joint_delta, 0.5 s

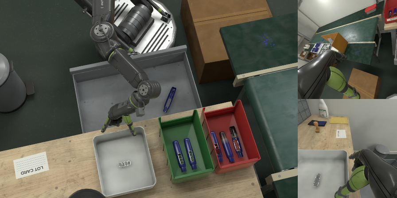R joints 93 60 -84 43 -143 103 -41, 442 -746 235, 23 -48 -85, -90 -43 -1, 72, tips 15 -12 123, 15 106 124, 6 44 74, -10 40 66, -22 39 60. L joints 133 11 -66 85 94 -115 77, 361 -10 519, 0 0 -100, -100 0 0, 96, tips 15 12 123, 21 -106 124, 4 -106 125, -13 -107 122, -28 -104 102. Torso joints 255. Camera 780 -1058 1649, -20 32 -93, 85 53 0

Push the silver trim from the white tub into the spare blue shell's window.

R461580503631522466500500t500500500i500499501m500500500r499500500l501500500
